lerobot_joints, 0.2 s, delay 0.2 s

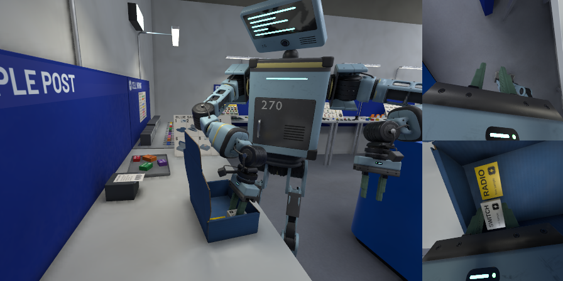R joints 73 13 -94 74 56 -80 116, 491 -80 48, 17 -18 -97, -74 -67 -1, 39. L joints 81 75 -103 133 52 -66 67, 328 323 139, 27 -1 -96, -1 -100 0, 30. Torso joints 519. Base. Camera 1091 87 460, -89 -39 -25, -41 91 3
{"right_j1.pos": 72.6, "right_j2.pos": 12.8, "right_j3.pos": -93.9, "right_j4.pos": 73.6, "right_j5.pos": 55.7, "right_j6.pos": -80.3, "right_j7.pos": 115.5, "right_grip.pos": 36, "left_j1.pos": 81.4, "left_j2.pos": 75.2, "left_j3.pos": -103.0, "left_j4.pos": 132.9, "left_j5.pos": 52.2, "left_j6.pos": -65.6, "left_j7.pos": 66.8, "left_grip.pos": 27, "t1.pos": 518.5, "forward.pos": 0.0, "left.pos": 0.0, "turn_left.pos": 0.0}

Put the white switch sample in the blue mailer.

{"right_j1.pos": 71.2, "right_j2.pos": 11.4, "right_j3.pos": -95.8, "right_j4.pos": 69.8, "right_j5.pos": 55.2, "right_j6.pos": -76.9, "right_j7.pos": 115.1, "right_grip.pos": 48, "left_j1.pos": 81.3, "left_j2.pos": 75.1, "left_j3.pos": -103.1, "left_j4.pos": 132.8, "left_j5.pos": 52.2, "left_j6.pos": -65.5, "left_j7.pos": 66.8, "left_grip.pos": 27, "t1.pos": 518.8, "forward.pos": 0.0, "left.pos": 0.0, "turn_left.pos": 0.0}
